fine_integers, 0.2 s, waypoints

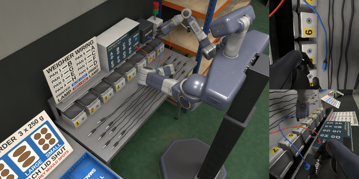R 595 -299 278, 71 -7 -70, 0 100 -10, 9, tips 18 30 106, 18 64 108, 6 43 74, -10 40 66, -21 39 60. L 538 -28 52, 32 63 -70, -89 46 0, 13, tips 18 -27 106, 18 -67 108, 6 -43 74, -10 -40 66, -22 -39 60. Base. Camera -145 917 1236, 42 -53 -74, -79 -62 -1
59537,-29885,27777,-510,23519,-1123,857,1814,3020,10622,1754,6415,10800,646,4340,7413,-1026,3997,6606,-2116,3890,5975,53803,-2813,5222,-12574,20633,5289,1306,1752,-2716,10628,1763,-6713,10785,634,-4331,7412,-982,-4039,6606,-2158,-3938,5972,0,0,0

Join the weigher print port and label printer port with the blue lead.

59590,-29835,27780,-475,23553,-1069,845,1936,3047,10689,1814,6235,10700,643,4351,7436,-1032,3990,6606,-2154,3886,5971,56456,-2777,3372,-12922,20489,5335,1323,1744,-2699,10628,1761,-6625,10778,632,-4327,7417,-982,-4038,6614,-2142,-3940,5980,1,-1,3
